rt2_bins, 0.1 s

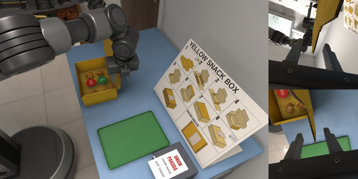R 646 -160 986, -9 24 -97, 100 0 -9, 47. L 652 101 1060, 0 -100 0, 100 0 -9, 45. Base. Camera 543 -664 1528, 20 61 -77, 95 -31 0

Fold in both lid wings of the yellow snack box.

0 128 128 128 128 128 128 147 128 128 128 128 128 128 150 128 128 128
